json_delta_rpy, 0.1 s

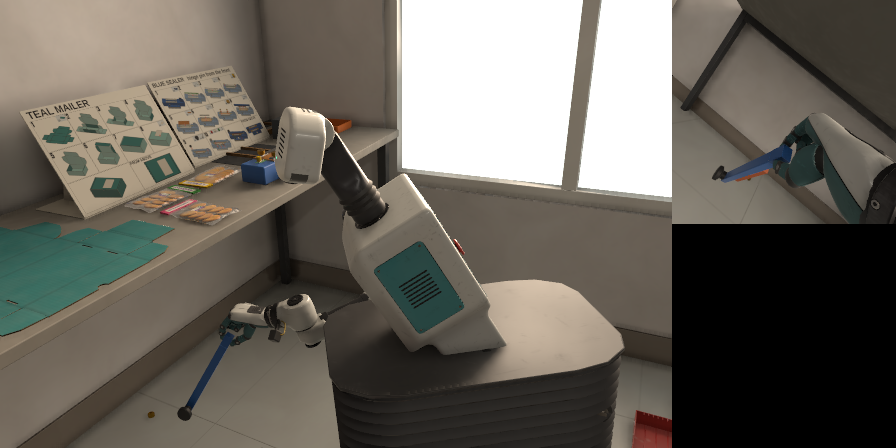R 502 -375 451, 56 -19 -81, 76 -26 59, 5, tips 16 34 123, 16 62 125, 7 45 63, -10 43 56, -22 42 51. Base. Camera 291 884 1277, -6 -92 -38, -100 9 -5

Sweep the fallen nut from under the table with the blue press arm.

{"arm": {"grip": 0.00}, "base": {"forward": 8.3, "left": -27.6, "turn_left": 1.6}}
